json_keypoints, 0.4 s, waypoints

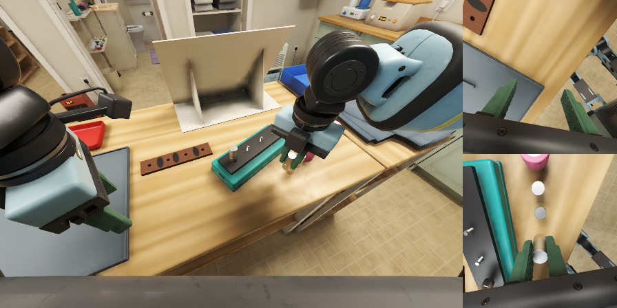R 437 -139 87, 1 1 -100, -64 -76 -1, 19. L 306 184 146, 0 0 -100, -75 -66 0, 66. Base. Head 0 51. Camera 216 0 382, 63 0 -77, 0 -100 0
{"right": {"points": [436.4, -139.5, 207.3, 449.8, -123.9, 87.5, 424.7, -153.7, 87.2]}, "left": {"points": [306.0, 183.9, 265.6, 273.7, 155.4, 145.6, 338.4, 212.4, 145.6]}, "base": [0.0, 0.0, 0.000], "head": [0.000, 0.885]}

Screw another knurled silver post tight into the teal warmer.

{"right": {"points": [450.9, -118.4, 254.2, 453.0, -100.9, 134.3, 449.3, -133.8, 134.0]}, "left": {"points": [306.2, 184.1, 265.4, 273.9, 155.6, 145.4, 338.5, 212.6, 145.4]}}
